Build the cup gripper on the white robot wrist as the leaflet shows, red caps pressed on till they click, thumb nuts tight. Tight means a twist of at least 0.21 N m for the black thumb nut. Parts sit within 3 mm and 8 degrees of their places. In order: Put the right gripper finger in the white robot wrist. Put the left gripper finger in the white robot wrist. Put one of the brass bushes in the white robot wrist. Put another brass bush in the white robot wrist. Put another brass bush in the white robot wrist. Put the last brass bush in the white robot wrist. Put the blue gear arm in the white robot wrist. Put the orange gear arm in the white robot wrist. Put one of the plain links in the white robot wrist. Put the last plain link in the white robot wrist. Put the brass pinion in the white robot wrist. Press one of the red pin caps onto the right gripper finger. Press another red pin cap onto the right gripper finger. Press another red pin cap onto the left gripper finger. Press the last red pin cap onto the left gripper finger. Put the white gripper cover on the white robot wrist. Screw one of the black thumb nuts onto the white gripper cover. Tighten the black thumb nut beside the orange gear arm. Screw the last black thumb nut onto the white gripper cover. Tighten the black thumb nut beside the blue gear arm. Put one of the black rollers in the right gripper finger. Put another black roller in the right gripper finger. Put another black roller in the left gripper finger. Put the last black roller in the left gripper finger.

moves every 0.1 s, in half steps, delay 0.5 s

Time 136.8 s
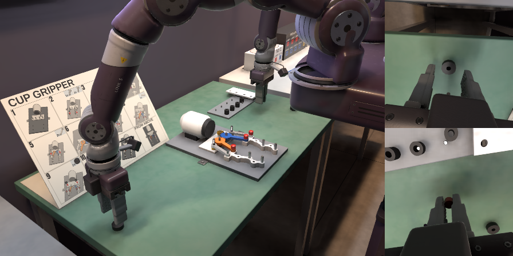C528 R558634546501600501560499580013e568508533 L449633394500600500429500571044e488518401

R458486406
R456486406
R458486406
R458486406
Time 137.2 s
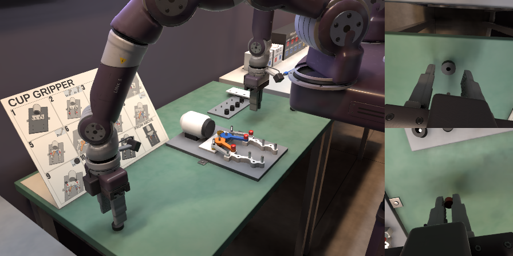C528 R549632526500600500560500580013e558505518 L449633394500600500429500571044e488518401

R459486404
R461488404
R461488404
R461486404
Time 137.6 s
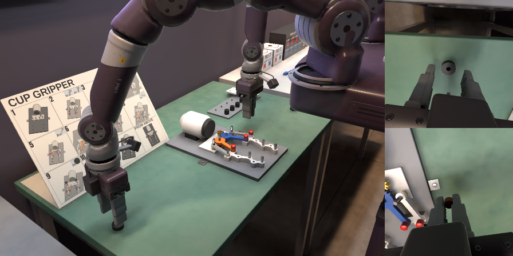C528 R540629505500600500560499580013e553502500 L449633394500600500429500571044e488518401

R462488406
R464498414
R471512429
R482526455
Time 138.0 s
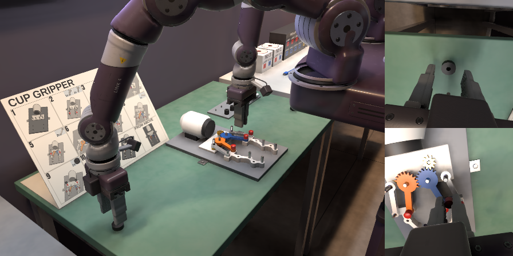C528 R530626485500600501560499580013e551502483 L449633394500600500429500571044e488518401

R493534482
R498524496
R502506500498500502500
hold
